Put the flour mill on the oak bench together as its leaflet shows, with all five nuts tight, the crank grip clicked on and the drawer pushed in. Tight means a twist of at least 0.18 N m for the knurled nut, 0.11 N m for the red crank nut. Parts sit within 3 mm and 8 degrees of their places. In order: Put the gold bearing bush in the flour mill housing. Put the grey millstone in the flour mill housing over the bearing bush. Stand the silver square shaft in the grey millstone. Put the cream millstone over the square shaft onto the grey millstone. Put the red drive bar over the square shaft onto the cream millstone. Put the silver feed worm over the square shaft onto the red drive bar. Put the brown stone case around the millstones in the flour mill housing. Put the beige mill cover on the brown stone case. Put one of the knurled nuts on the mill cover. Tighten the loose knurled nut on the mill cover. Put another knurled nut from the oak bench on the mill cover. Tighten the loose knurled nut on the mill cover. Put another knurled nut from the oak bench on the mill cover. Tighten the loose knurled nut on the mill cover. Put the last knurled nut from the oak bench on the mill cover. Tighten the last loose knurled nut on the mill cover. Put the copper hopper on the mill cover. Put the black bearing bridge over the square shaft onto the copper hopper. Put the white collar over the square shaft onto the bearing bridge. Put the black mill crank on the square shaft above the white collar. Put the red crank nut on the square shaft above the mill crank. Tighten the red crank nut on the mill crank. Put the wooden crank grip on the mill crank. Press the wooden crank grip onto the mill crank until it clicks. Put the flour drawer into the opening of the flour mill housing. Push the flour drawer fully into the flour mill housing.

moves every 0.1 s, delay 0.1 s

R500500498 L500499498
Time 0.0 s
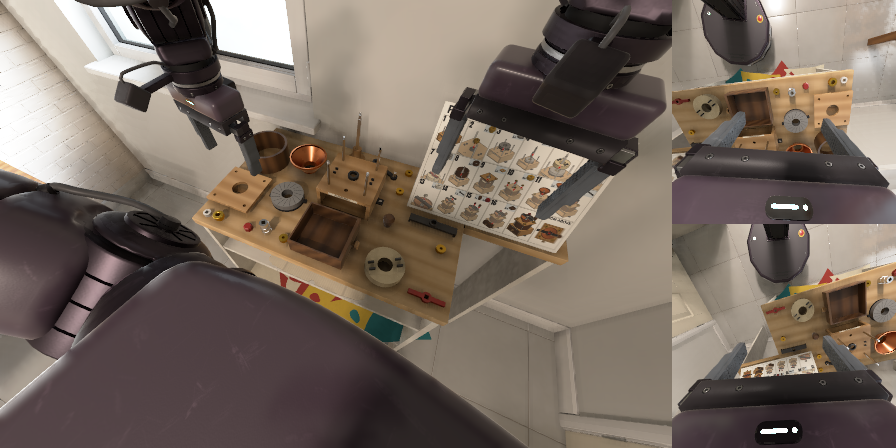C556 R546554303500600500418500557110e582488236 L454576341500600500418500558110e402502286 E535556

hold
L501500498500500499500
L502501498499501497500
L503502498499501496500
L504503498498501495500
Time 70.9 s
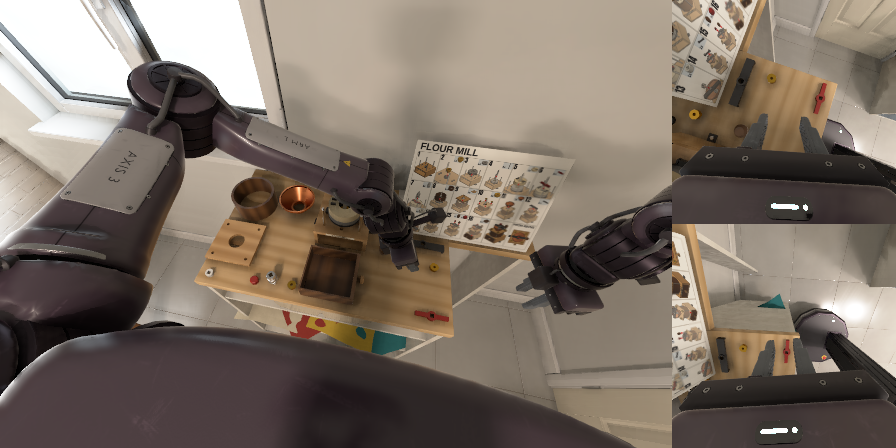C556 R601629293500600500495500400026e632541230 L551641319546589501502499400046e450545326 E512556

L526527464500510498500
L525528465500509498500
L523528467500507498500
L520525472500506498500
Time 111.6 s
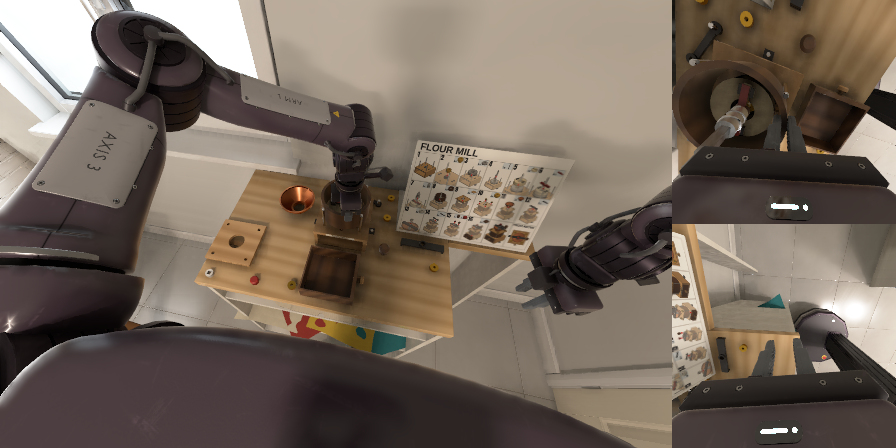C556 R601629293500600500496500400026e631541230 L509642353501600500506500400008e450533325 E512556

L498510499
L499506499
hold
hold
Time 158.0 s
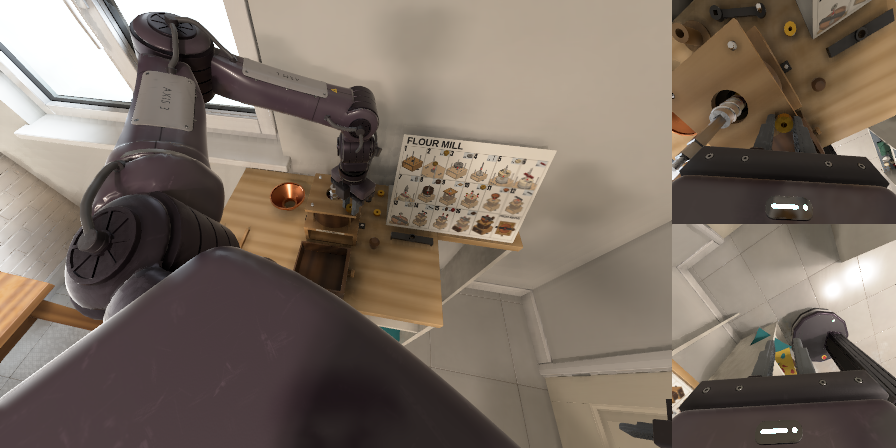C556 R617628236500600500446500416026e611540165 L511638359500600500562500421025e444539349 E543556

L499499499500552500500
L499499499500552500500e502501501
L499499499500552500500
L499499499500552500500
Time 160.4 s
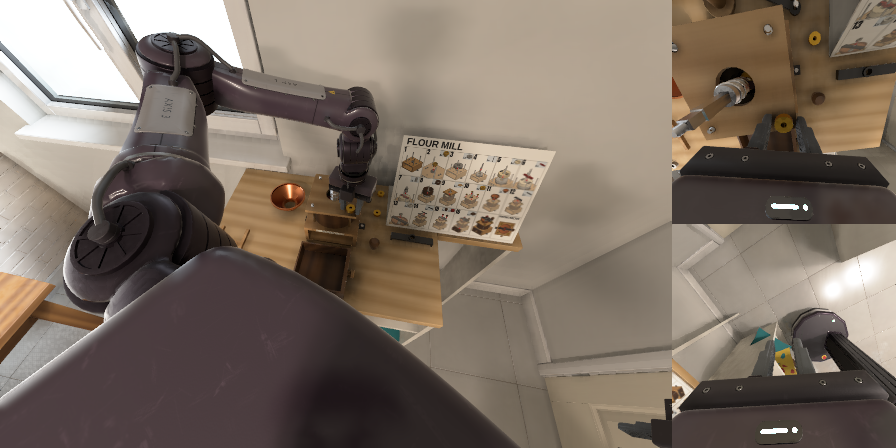C556 R617629236500600500446500416026e611540165 L511639359501600500595499470035e442545349 E543556

L499499500500448500500e502501501
Re501499501 L499499499500448500500
L499500499500449500500e504503500
L499499499500449500500
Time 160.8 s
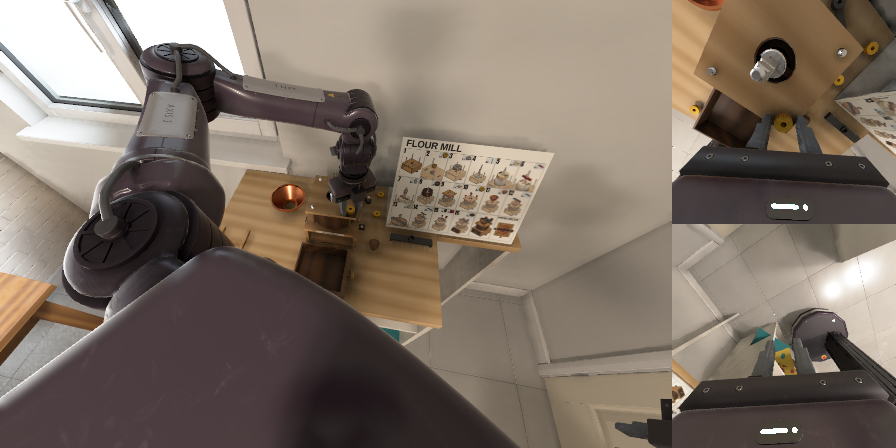C556 R617630236500600500446500416026e612540166 L512640359501600500588499548035e442548349 E543556

L500498500500448500500
L498500499499448500500
L499499499500448500500
Re501498503 L499500499500448500500e503501501
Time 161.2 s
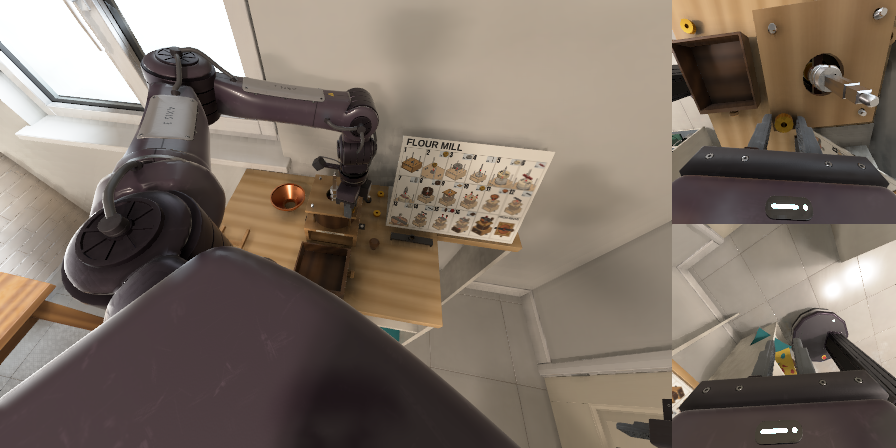C556 R617630236500600500446500416026e611540166 L511640359500600500517500599035e441550349 E543556

Re501498502 L499500499500448500500e504495501
L499499499500449500500
L499499499500452500476
L499499499500466500500e502499500
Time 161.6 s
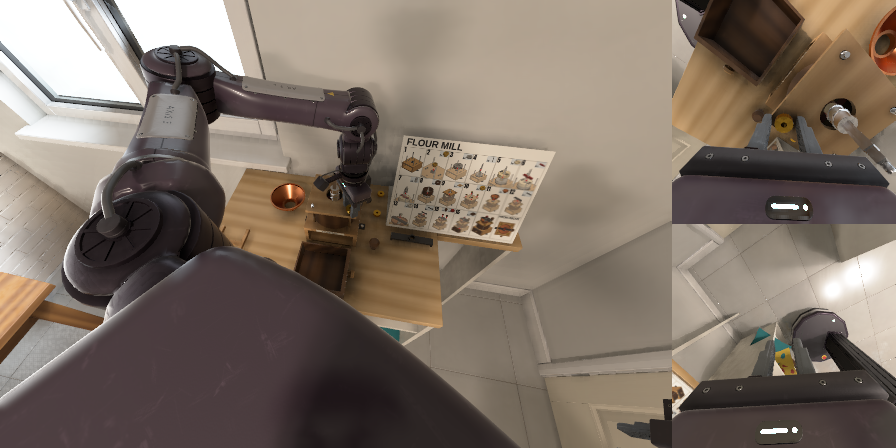C556 R617629236500600500446500416026e611540166 L511639359500600500449500586035e442549349 E543556

L499499500500483500500
L500499500500494500500
L499500499
hold
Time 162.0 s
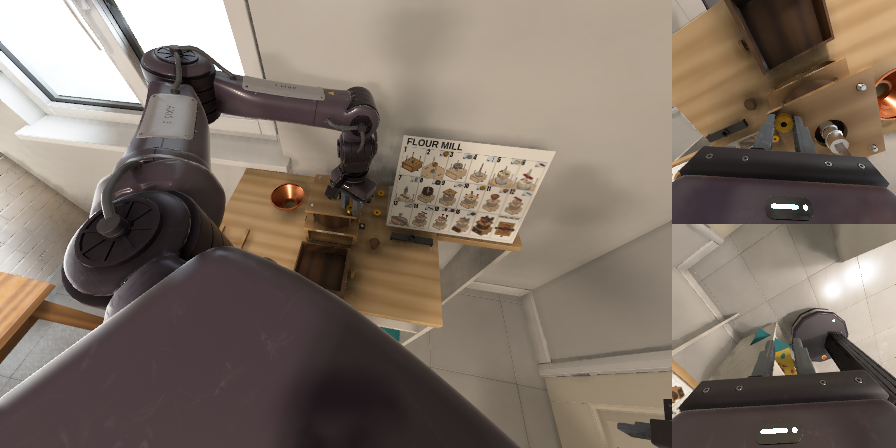C556 R617629236500600500446500416026e611540166 L511639359500600500424500565024e442548349 E543556

hold
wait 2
L499500499500522500500
L499500499500545500500
L499500499500551500500
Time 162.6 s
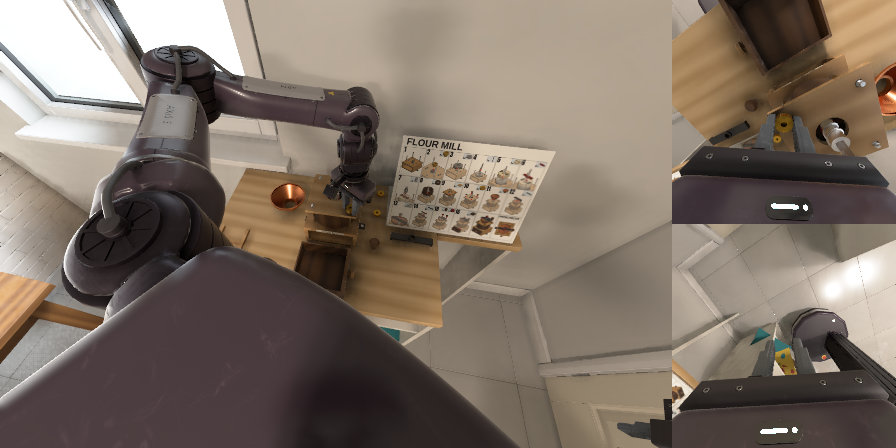C556 R617629236500600500446500416026e611540166 L511639359500600500434500575024e442548349 E543556

L499500499500551500500e503495501
L499500499500552500500
L499500499500552500500
L499500499500552500500
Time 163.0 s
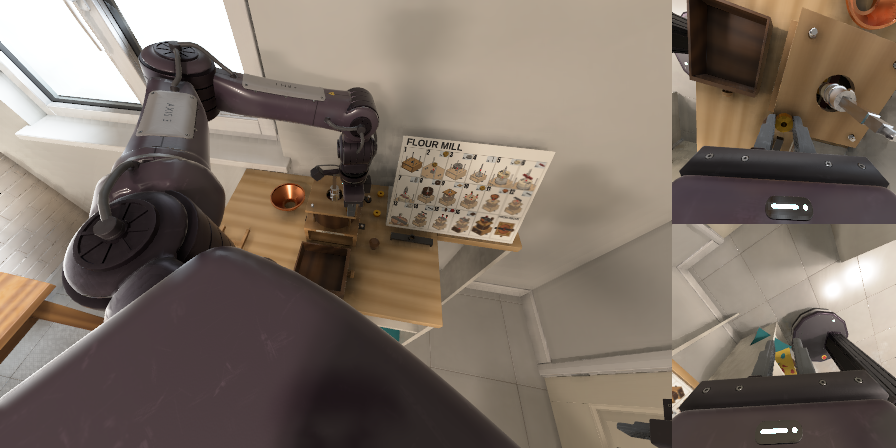C556 R617629236500600500446500416026e611540166 L511640359500600500507500600024e442547349 E543556

L499500499500552500500e503495501
Re501501501 L499500499500552500500
L499500499500552500500
L499500499500552500500e504494501
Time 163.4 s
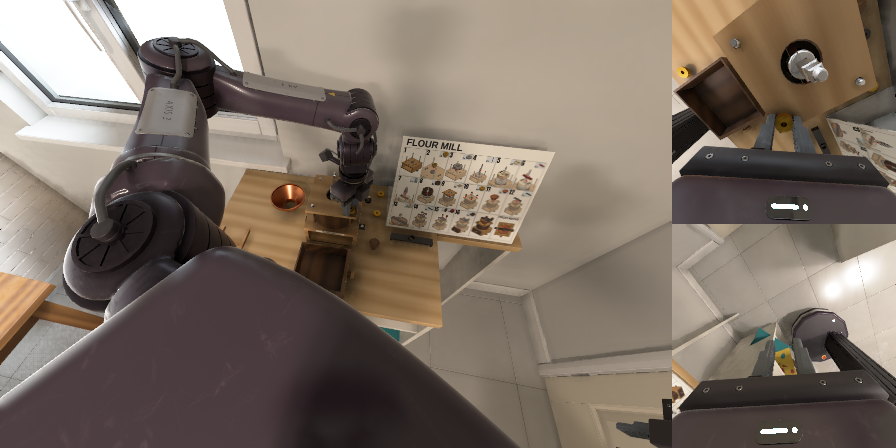C556 R617629236500600500446500416026e611540165 L511639359500600500583500556024e442545349 E543556

Re501498502 L499500499500552500500
L499500499500552500500e505494501
Re501500501 L499500499500551500500
L499500499500551500500
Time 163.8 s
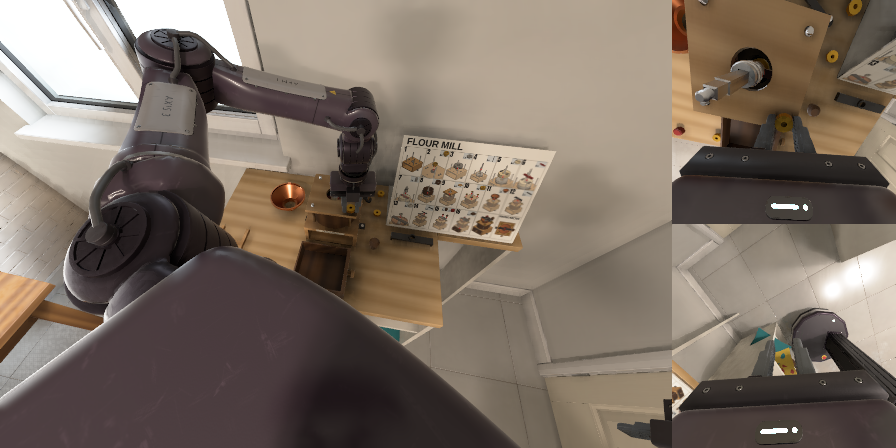C556 R616629236500600500446500416026e612540166 L511639359500600500599500489024e443543349 E543556

L499500499500552500500e505495501
Re501499501 L499500499500552500500
L500500499500552500500e504495501
Re501501501 L500500499500552499500
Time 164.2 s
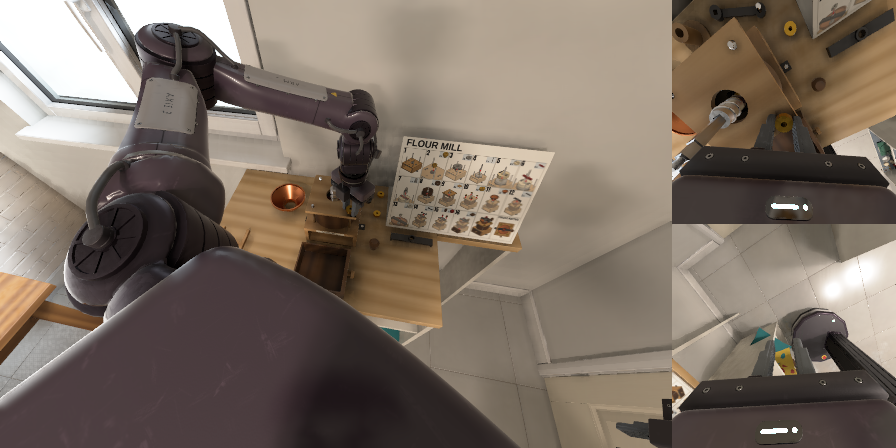C556 R617629236500600500446500416026e612540166 L511640359500600500562500421024e444542349 E543556

L500500499500552499500e505492500
L500500499500552500500
L500500499500552500500
L500500499500552500500e501502501
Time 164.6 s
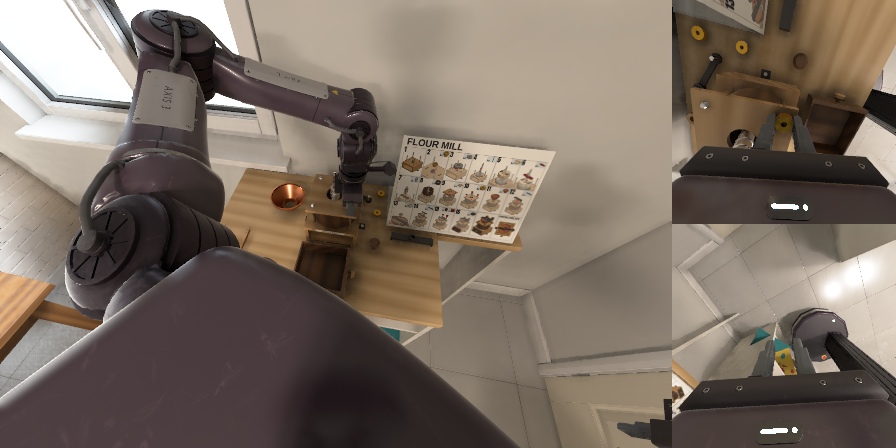C556 R617629236500600500446500416026e612540166 L511639359500600500476500403024e445538349 E543556

L500500499500552500500
L500500499500552499500
L500500499500549499515
L499500499500533500511
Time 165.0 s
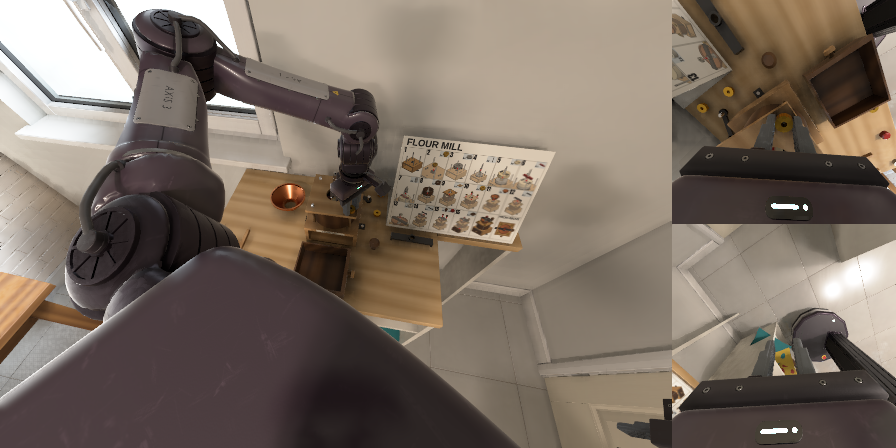C556 R617629236500600500446500416026e612540166 L511640359500600500414500449024e445538349 E543556

hold
L500500499500484500500
L500499499500459500500e502504501
L499499499500449500500
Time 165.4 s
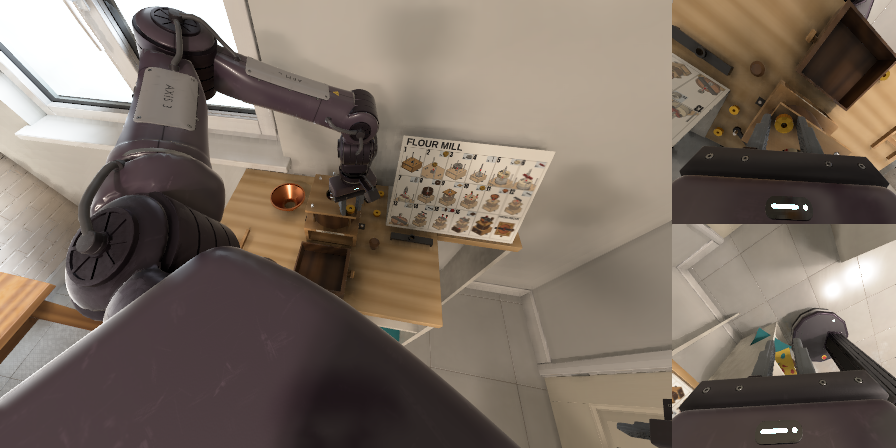C556 R617629236500600500446500416026e611540166 L511640359500600499410500457035e445538349 E543556

L498499500500447500500
L499499500501447500500e499505501
Re501499501 L499500499501448500500
L499500499500448500500e499502500
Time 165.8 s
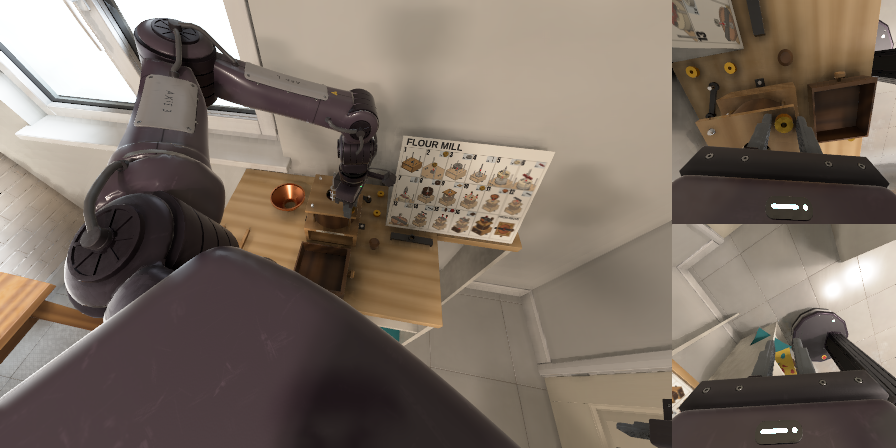C556 R617630236500600500446500416026e612540166 L511640359500600500468500405035e444541349 E543556

L499499499500447500500
L500498500500447500500
L499500499500447500500
L499500499500448500500
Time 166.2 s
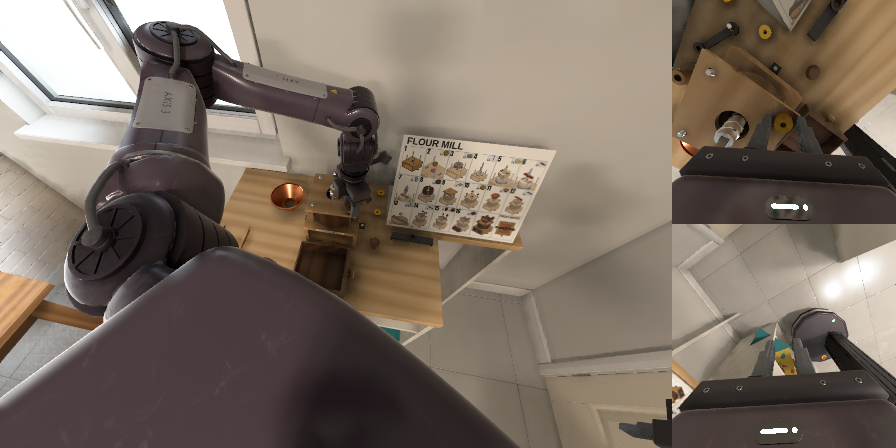C556 R617628236500600500446500416026e611540165 L511639359500600500547500412035e443542349 E543556

L499500499500448500500e501502501
L499499500500447500500
L499499500500447500500
L498500499500447500500
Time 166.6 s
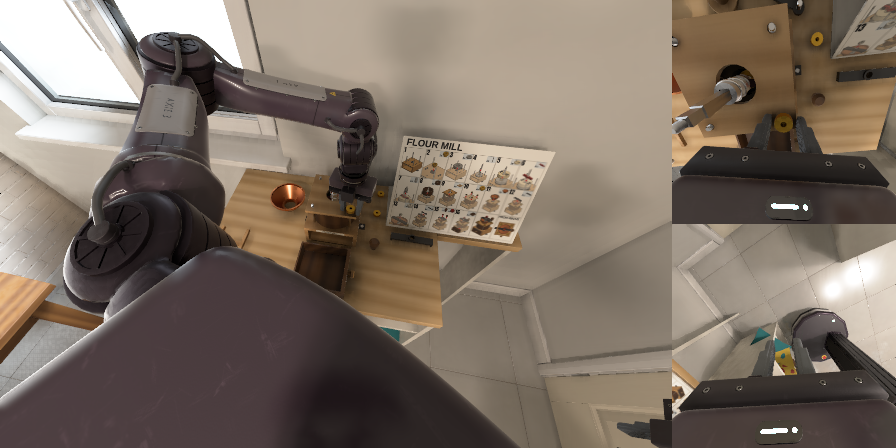C556 R617630236500600500446500416026e612540166 L511640359500600500599500484035e443546349 E543556

L499499499500448500500
L499500499500448500500e504501500
L499500500500447500500
L500499499500447500500
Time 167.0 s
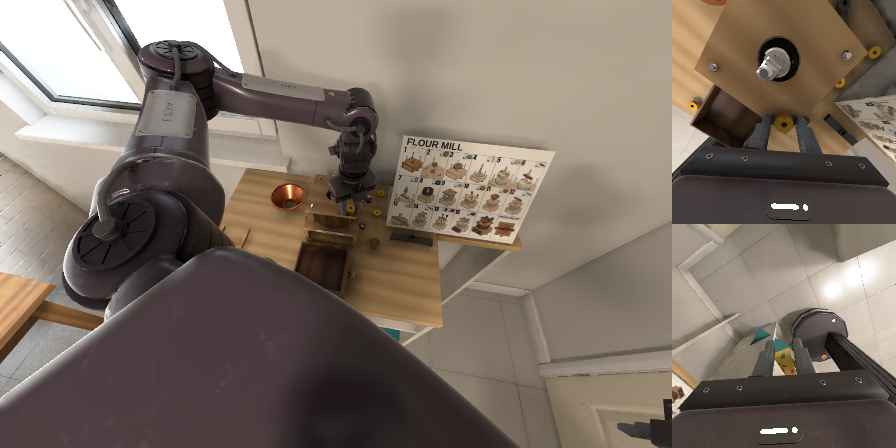C556 R617629236500600500446500416026e612540165 L511639359500600500585500552035e442546349 E543556

L499499499500448500500
L499499500500448500500
L499499499500447500500e502502501
L499500499500447500500
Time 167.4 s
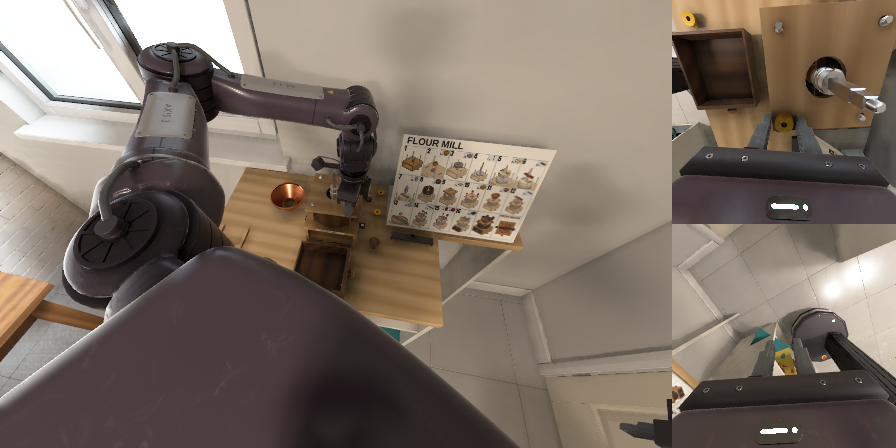C556 R617628236500600500446500416026e611540165 L511639359500600500521500598035e441548349 E543556

L499500499500447500500
L499500499499448500500e503499502
Re501500502 L499499499499448500500e505494502
L500499500500447500500
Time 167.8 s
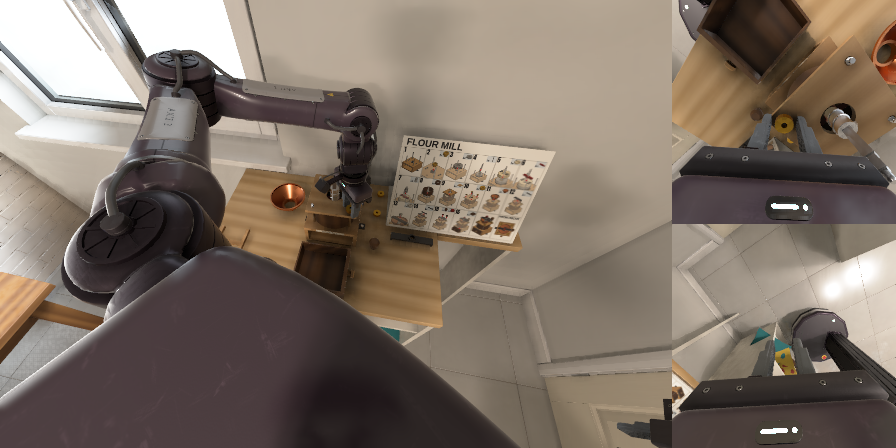C556 R617630236500600500446500416026e612540166 L511640359500600500443500582035e442550349 E543556

L499499499500450500476
L499499499500466500500
L499500499500484500500
L499500499500494500500
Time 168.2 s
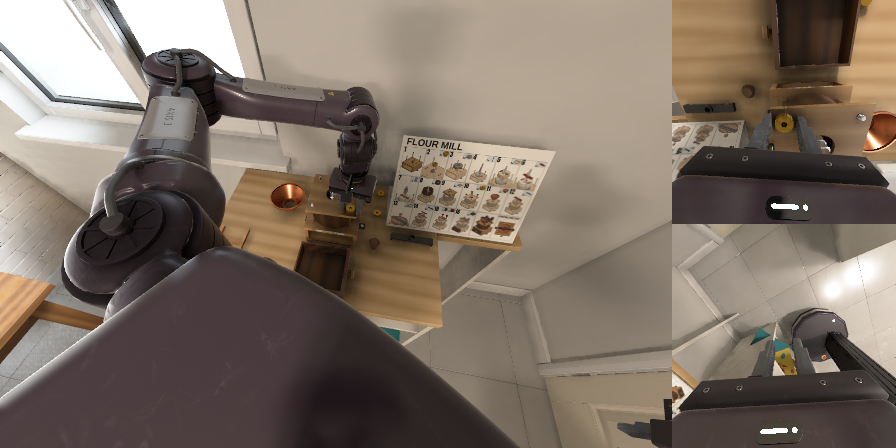C556 R617629236500600500446500416026e611541165 L511640359500600500404500527035e442550349 E543556

hold
hold
hold
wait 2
L499499499500523500500e503497502
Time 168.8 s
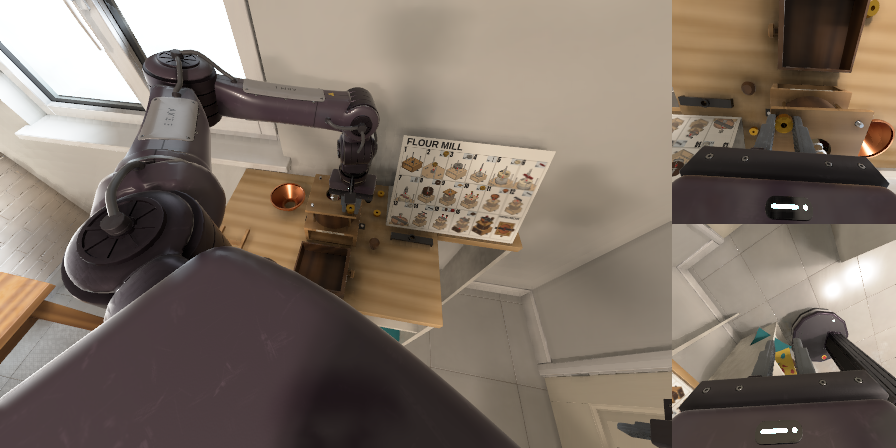C556 R617629236500600500446500416026e611541165 L511640359500600500402500521024e442550349 E543556

L499499499500545500500
L499499499500552499500
L500499499500552499500e504495500
L500499499500552500500
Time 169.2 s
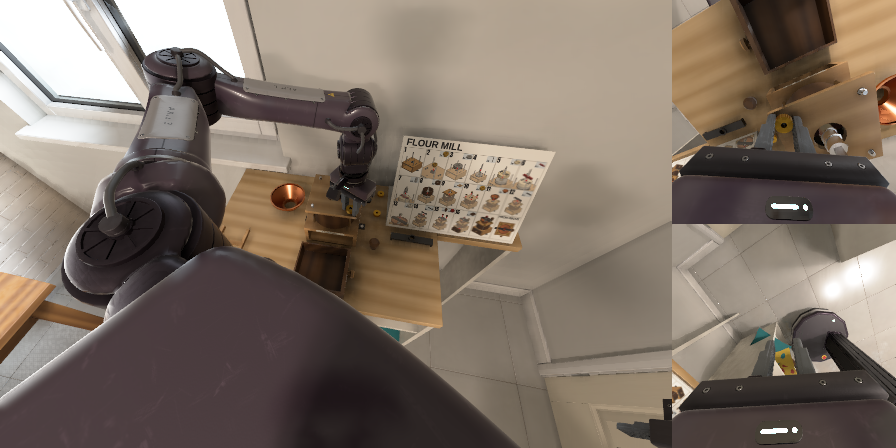C556 R617629236500600500446500416026e611541165 L511640359500600500428500569024e442549349 E543556

L500499499500553500500
L500499499500553500500
L500499499500552500500e502494501
L500499499500552500500
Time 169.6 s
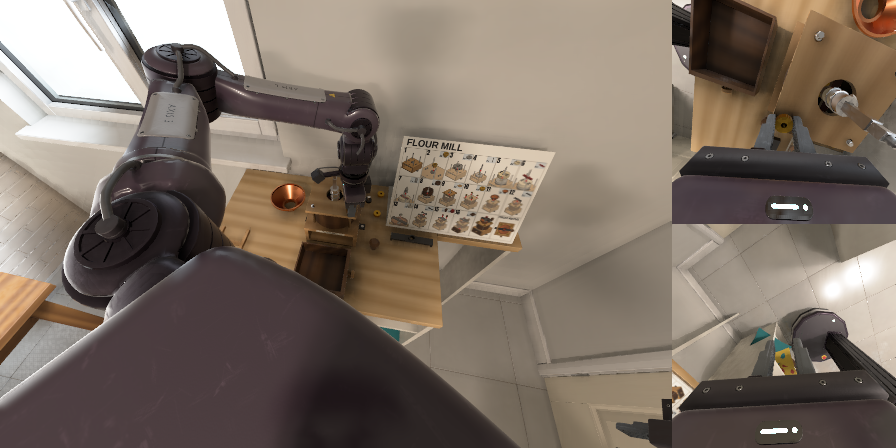C556 R617630236500600500446500416026e612541166 L511640359500600500510500599024e443547349 E543556

L500499499500553500500
L500499499500553500500e503495501
L500499499500552500500
L500499499500552500500
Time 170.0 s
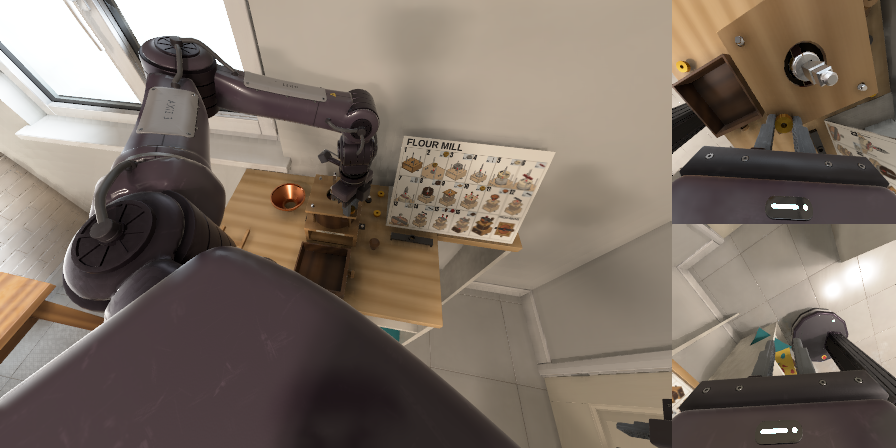C556 R617630236500600500446500416026e612541165 L511640359500600500573500568024e443545349 E543556

L499499499500553500500e503495500
L499499499500553500500
L499499499500552500500
L499499499500552500500e504495501
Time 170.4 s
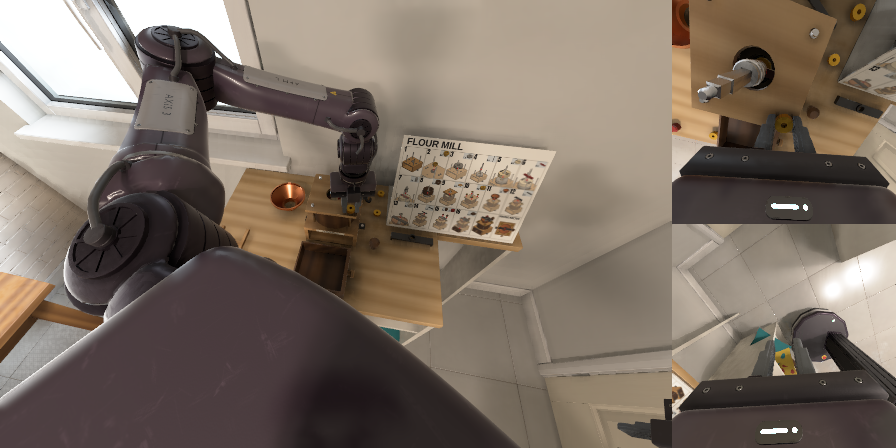C556 R617629236500600500446500416026e611541165 L511639359500600500600500494024e443542349 E543556

L499499499500553500500
L499499499500553500500e504492500
L499499499500552500500
L499499499500552500500
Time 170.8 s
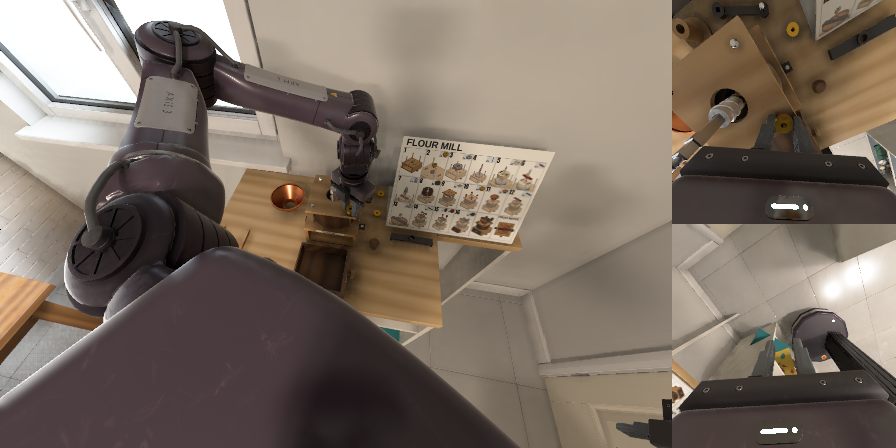C556 R617629236500600500446500416026e612541165 L511640359500600500564500423024e444540349 E543556

L499499499500553500500
L499499499500553500500
L499499499500553500500
L499499499500553500500
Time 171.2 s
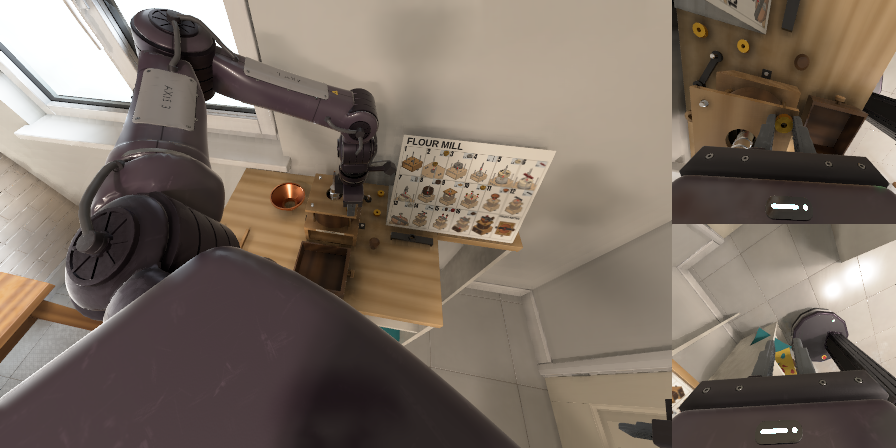C556 R617629236500600500446500416026e611541165 L511639359500600500489500401024e445538349 E543556

L499499499500550500500
L499499499500532500500
hold
L499499499500502500500
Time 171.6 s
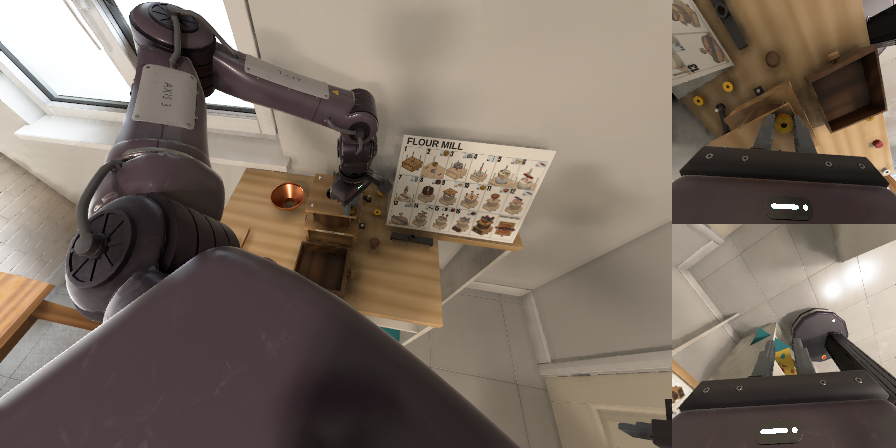C556 R617629236500600500446500416026e611541165 L511639359500600500430500429025e445537349 E543556

hold
L499499499500502500500
L499499499500510500500
L499499499500517500500
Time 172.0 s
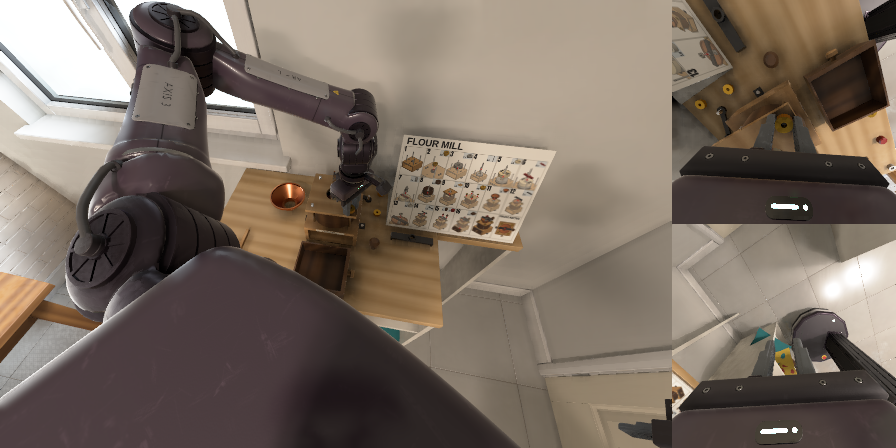C556 R617629236500600500446500416026e611541165 L511639359500600500427500431025e445537349 E543556

L499499499500513500500
hold
hold
L499499500500510500500
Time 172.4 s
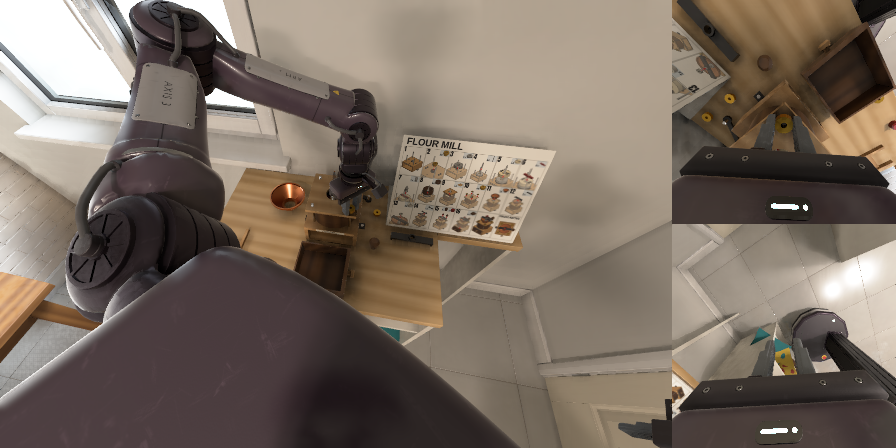C556 R617629236500600500446500416026e611541165 L511639359500600500418500443024e446536349 E543556

L499499500500518500500
L499499499500513500500
L500499499500506500500
hold
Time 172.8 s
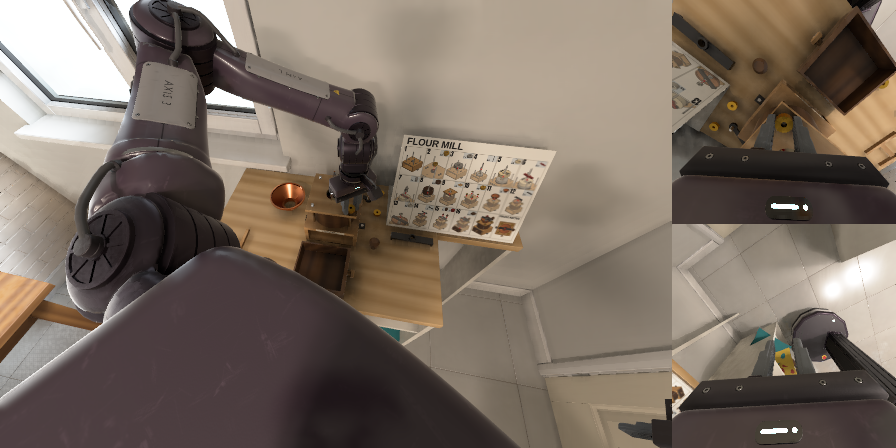C556 R617629236500600500446500416026e611541165 L511639359500600500410500456024e446536349 E543556

hold
L499499499500501500515
L499499499500501499511
hold
L499499499500501500500
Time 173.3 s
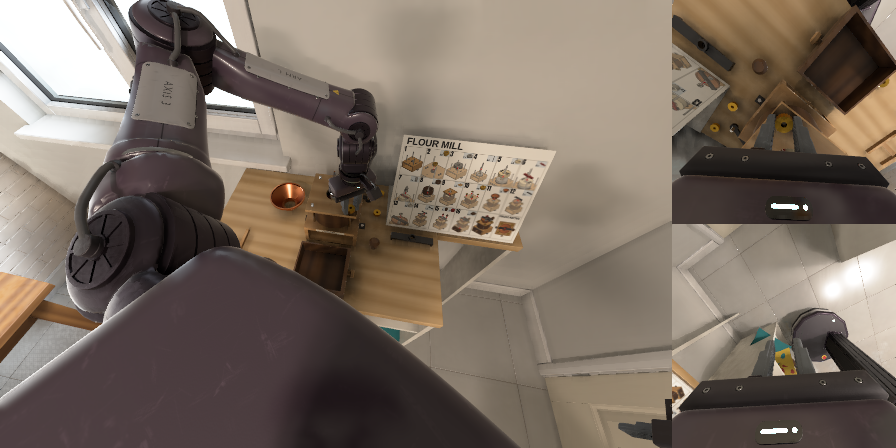C556 R617629236500600500446500416026e611541165 L511639359500600500410500457024e446536348 E543556

hold
hold
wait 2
L499496499
L499490499
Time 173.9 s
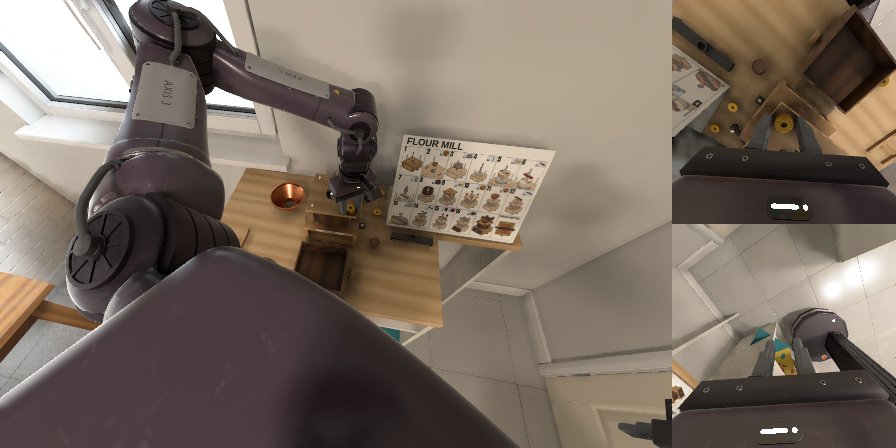C556 R617629236500600500446500416026e611541165 L511639359500600500409500458035e446536349 E543556

L499481499
L499472499
L499465499500497500500
L499460499500492499500
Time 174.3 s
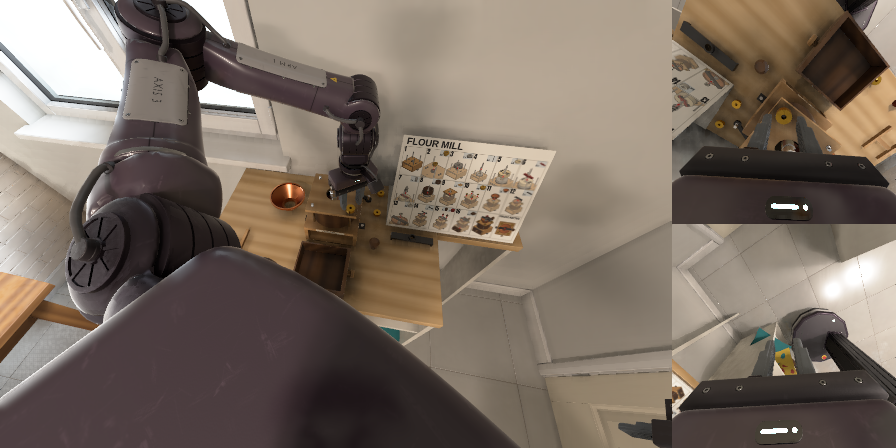C556 R617629236500600500446500416026e611541165 L511631359500600500409500458035e443534347 E543556

L500461500500486499500
L500467500500479499500
L501472502499474498500
L503475505499473498500e499491498
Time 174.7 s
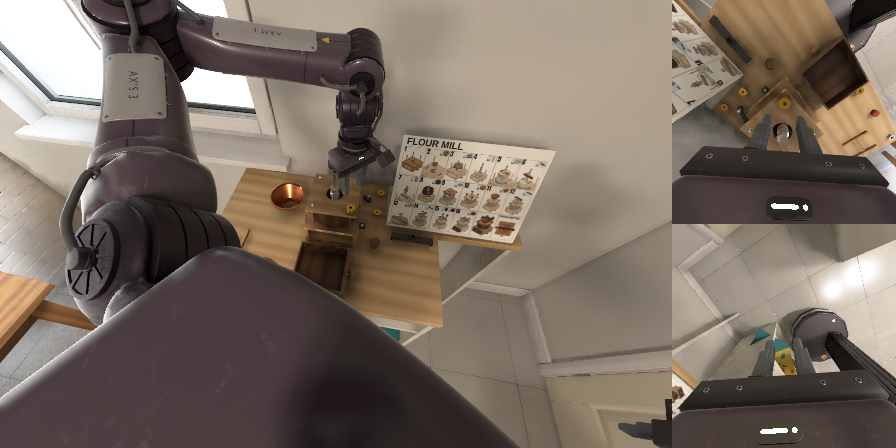C556 R617629236500600500446500416026e611541166 L512615359502600500420502440035e439530345 E543556

L505481508499473498500e504486498
L507487512499473498500e507488499
L509494515499472498511e508494501
L510501515499473497500
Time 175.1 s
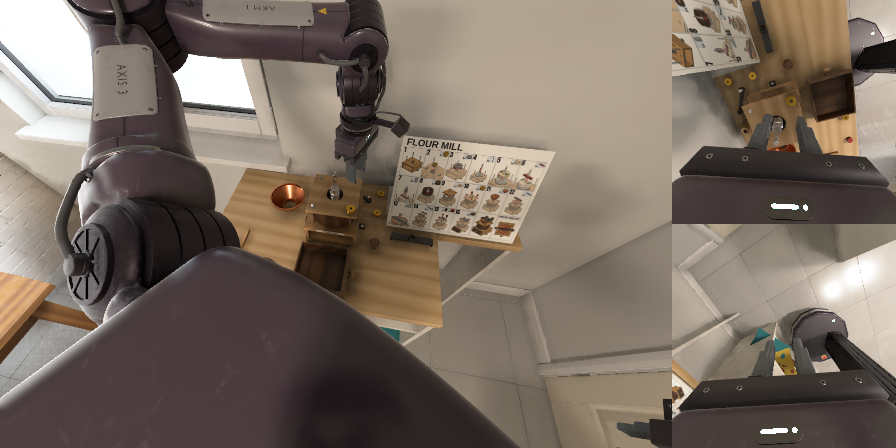C556 R617629236500600500446500416026e612541166 L514607363505600500453503412035e440526344 E543556

L509507514499473497500
L508510513498473497500
L508511512498473497500
L507511511498473497500
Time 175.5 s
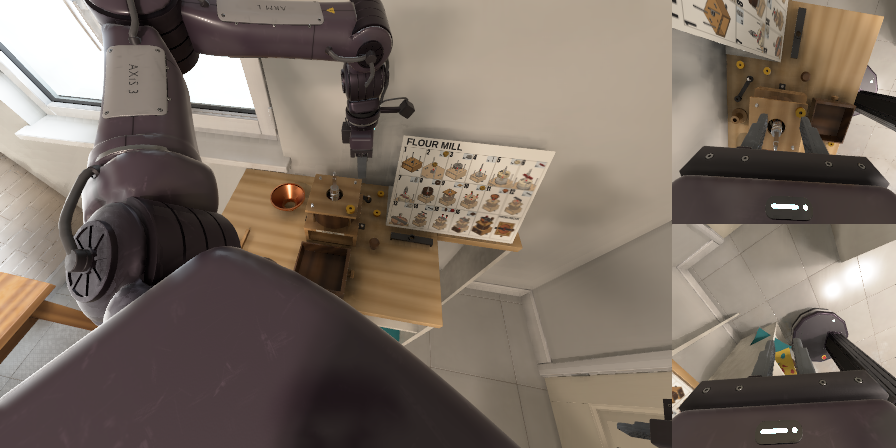C556 R617629236500600500446500416026e611541165 L519610371510600501499501400046e443529346 E543556

L507511511498473497500
L506512510497473497500
L506512509497473497500
L506512510497473497500
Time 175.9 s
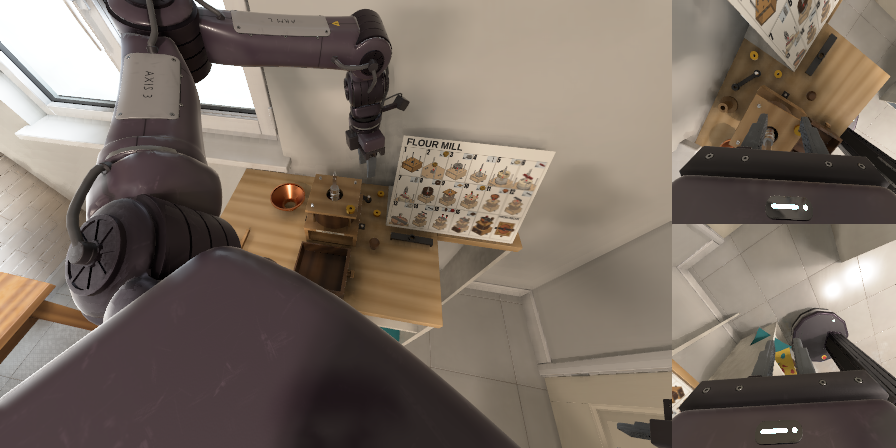C556 R616629236500600500446500416026e611541165 L522615375513599501535496406046e445532347 E543556

L506512510497474497500e508505503
L506512509497474497500
L506511509496473497500
L506511509496473497500
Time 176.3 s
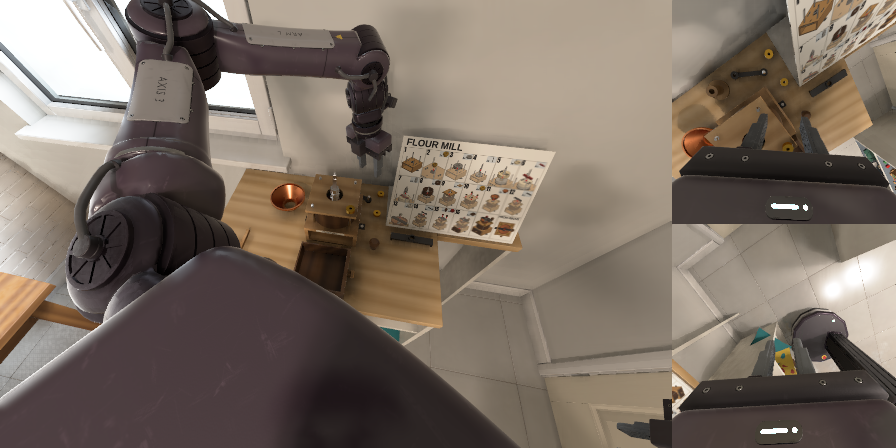C556 R616629236500600500446500416026e611541165 L525621380516599502570490429046e447535349 E543556

L506511510496474497500
L506511510495473496500
L506511510495473496500
L506511509495474497500
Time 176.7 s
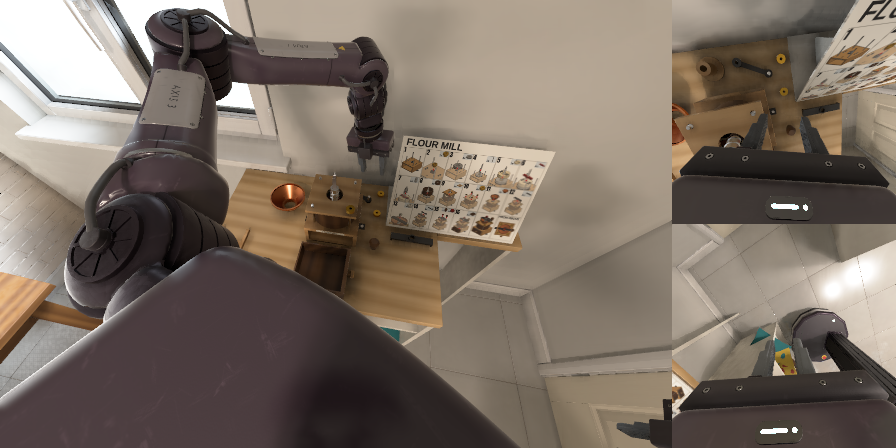C556 R616629236500600500446500416026e611541165 L528626385520598502592482465046e450539350 E543556

L506511509495474497500
L506511509495474497500
L506512509494474497500e511508502
L506512510494473496500e512508501
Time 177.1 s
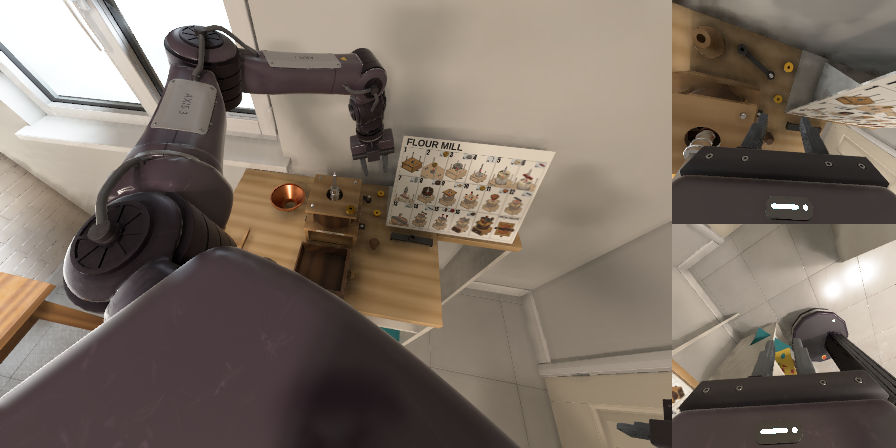C556 R616629236500600500446500416026e611541165 L532632390524597503596476511046e454544351 E543556

L506512510494473496500
L506512510493474496500
L506512510493474497500
L506513510493474497500
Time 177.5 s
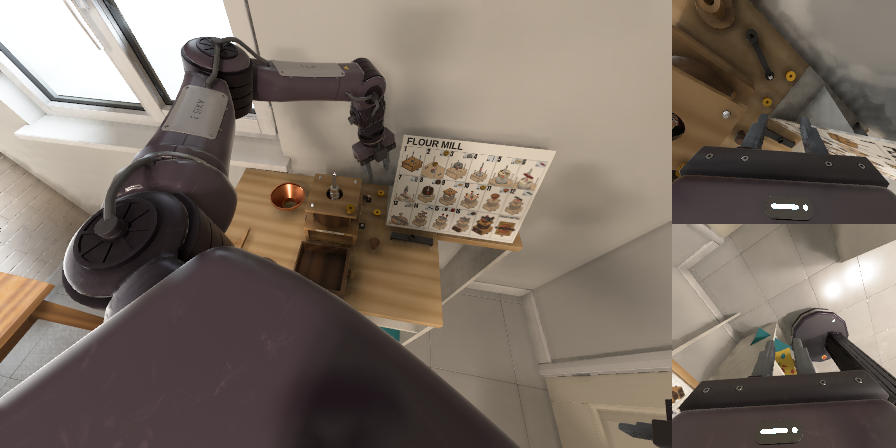C556 R616629236500600500446500416026e611541165 L535637394527596504585474547046e456547351 E543556

L507513510493474496500
L506514510493474496500
L507515509492475496500
L506516509492475496500
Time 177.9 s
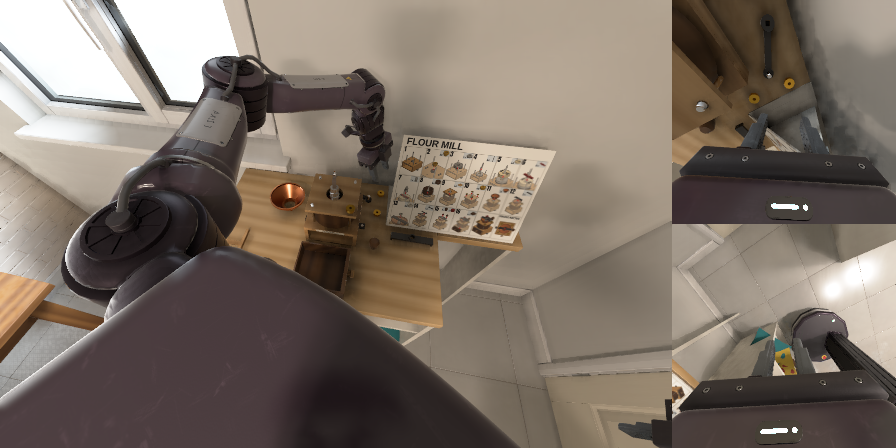C556 R616629236500600500446500416026e611541165 L538643399531595504557478579046e460554351 E543556

L506517510492474497500
L506518510492474497500
L506520508492475496500
L505521507492477496500
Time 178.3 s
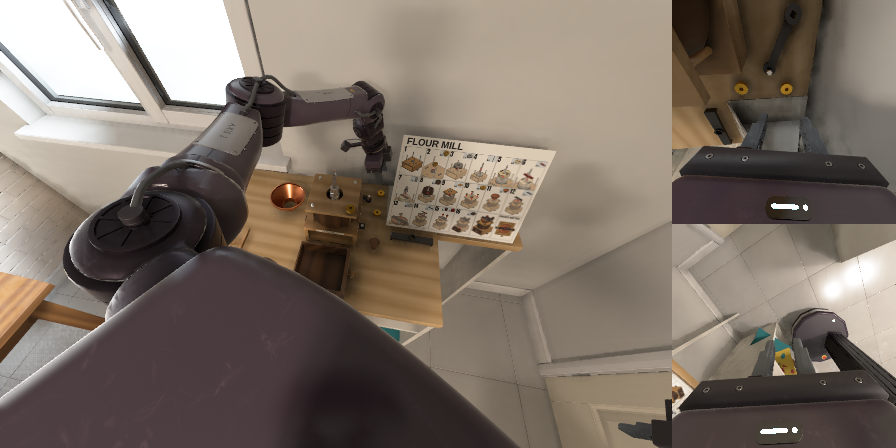C556 R616629236500600500446500416026e611541165 L541651404534594505520488597046e467561350 E543556

L504521506493480497500
L503519504494484497500
L501515502496490498500
L499511500499496499500
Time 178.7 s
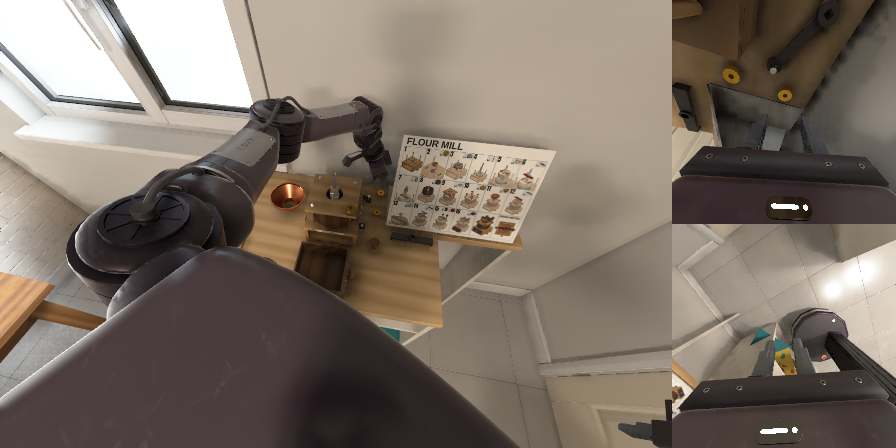C556 R616629236500600500446500416026e611541165 L543661407537593505489499599046e474568348 E543556

L499507499
hold
hold
hold
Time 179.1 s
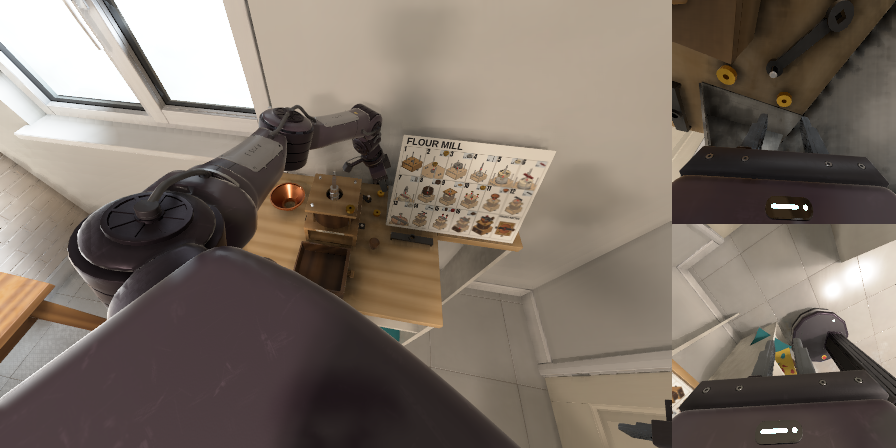C556 R616629236500600500446500416026e611541165 L544665408538593505485500599046e477571347 E543556

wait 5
L498499497
hold
hold
hold
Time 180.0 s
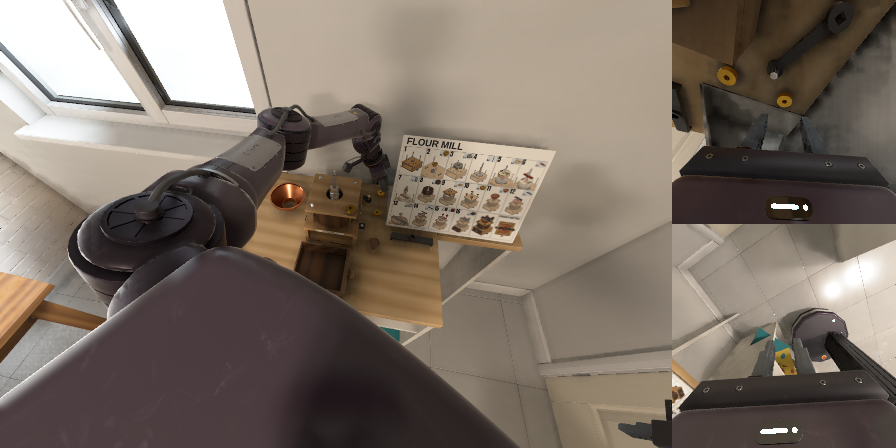C556 R616629236500600500446500416026e611541165 L544665407538593505485500599046e476571347 E543556

L499504498
L499510497
L498516497
L498520497
